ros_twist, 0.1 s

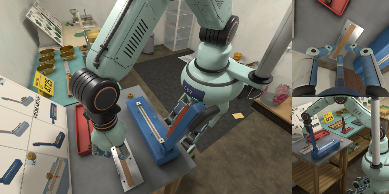R 543 106 71, -1 0 -100, -98 22 0, 28, tips 0 -22 146, 19 11 146, -20 11 146. Base. Camera 586 342 498, -42 -61 -67, -81 58 -2

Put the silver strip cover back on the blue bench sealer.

twist: {linear: {x: 0.026, y: 0.028, z: -0.077}, angular: {x: -0.01, y: 0.03, z: 0.13}}
gripper: {position: 0.028}
thumb: {thumb_x: 0.000, thumb_y: 0.000, thumb_z: 0.000}
index: {index_x: 0.000, index_y: 0.000, index_z: 0.000}
middle: {middle_x: 0.000, middle_y: 0.000, middle_z: 0.000}
cmd_vel: {linear: {x: 0.000, y: 0.000}, angular: {z: 0.00}}
